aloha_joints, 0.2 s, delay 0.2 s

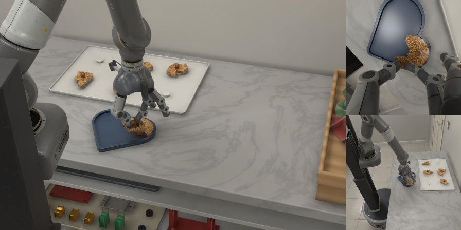R joints 55 29 21 132 -28 28 21, 375 -213 933, -1 4 -100, 72 -70 -4, 10, tips 0 -18 175, 30 94 176, 0 15 177, -30 98 175. Torso joints 851. Base. Camera -932 -507 1920, 80 11 -59, 12 -99 -2
[0.952, 0.506, 0.367, 2.301, -0.489, 0.489, 0.359, 0.07, 0.000, -0.018, 0.175, 0.030, 0.094, 0.176, 0.000, 0.015, 0.177, -0.030, 0.098, 0.175, 0.851, 0.000, 0.000, 0.000]

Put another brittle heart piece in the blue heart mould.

[0.940, 0.536, 0.330, 2.308, -0.493, 0.448, 0.394, 0.00, 0.000, -0.010, 0.172, 0.030, 0.095, 0.176, 0.000, 0.002, 0.172, -0.030, 0.098, 0.175, 0.851, 0.000, 0.000, 0.000]
